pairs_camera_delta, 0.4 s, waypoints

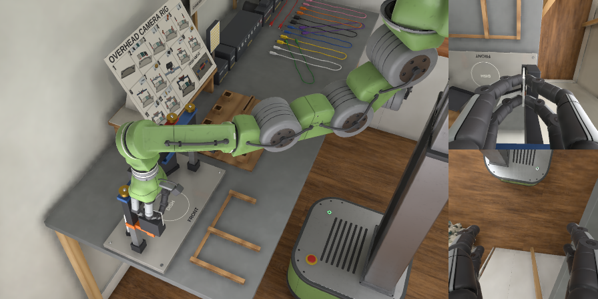R 619 -250 1681, 0 68 73, -96 -19 18, 126, tips 18 -74 147, 18 74 147, -18 74 147, -18 -74 147. L -177 151 1117, 0 68 73, -42 66 -62, 0, tips 18 7 146, 18 -6 147, -18 -6 146, -18 7 146. Base. Camera 1133, 0 -68 -73

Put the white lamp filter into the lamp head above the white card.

R: position x=+0 y=+0 z=+0 middle middle_x=+0 middle_y=+0 middle_z=+0 ring ring_x=+0 ring_y=+0 ring_z=+0 | L: position x=+0 y=+0 z=-1 grip=+2 thumb thumb_x=+0 thumb_y=+3 thumb_z=+0 index index_x=+0 index_y=-3 index_z=+0 middle middle_x=+0 middle_y=-3 middle_z=+0 ring ring_x=+0 ring_y=+3 ring_z=+0 | base forward=+0 left=+0 turn_left=+0.0
